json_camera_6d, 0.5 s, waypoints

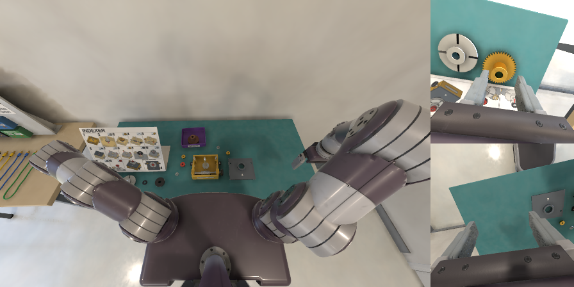R 391 94 615, 0 54 84, -100 0 0, 94. L -637 188 813, -1 55 84, -100 2 -2, 50. Base. Head 0 57. Camera 873, 0 -54 -84
{"right": {"position": [0.391, 0.094, 0.615], "rotation": [0.002, 0.841, -0.540, -1.000, 0.001, -0.002], "gripper": 0.094}, "left": {"position": [-0.637, 0.188, 0.813], "rotation": [0.025, 0.836, -0.548, -1.000, 0.017, -0.021], "gripper": 0.050}, "base": [0.000, 0.000, 0.000], "head": [-0.002, 0.995]}

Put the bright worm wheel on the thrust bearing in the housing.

{"right": {"position": [0.391, 0.094, 0.615], "rotation": [0.001, 0.838, -0.546, -1.000, 0.001, -0.001], "gripper": 0.094}, "left": {"position": [-0.630, 0.190, 0.827], "rotation": [0.026, 0.838, -0.545, -1.000, 0.024, -0.011], "gripper": 0.050}, "base": [0.000, 0.000, 0.000], "head": [-0.001, 0.992]}
